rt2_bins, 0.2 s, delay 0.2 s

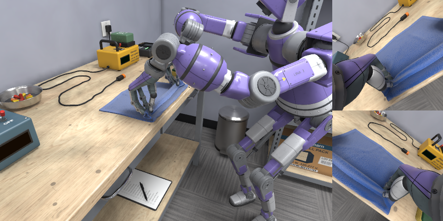R 506 -121 682, -13 20 -97, 75 -62 -23, 0, tips 15 35 124, 21 50 125, 4 49 125, -12 47 122. L 677 54 684, -8 13 -99, -70 70 15, 0, tips 15 -34 125, 21 -49 125, 3 -48 126, -12 -47 122. Camera 841 687 1039, -30 -82 -49, -94 35 0

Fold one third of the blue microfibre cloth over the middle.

0 130 126 128 126 127 126 150 127 117 129 127 137 127 128 135 127 129 131 127 130 126 128 129 126 126 141 128 139 128 127 119 127 129 124 125 129 127 126
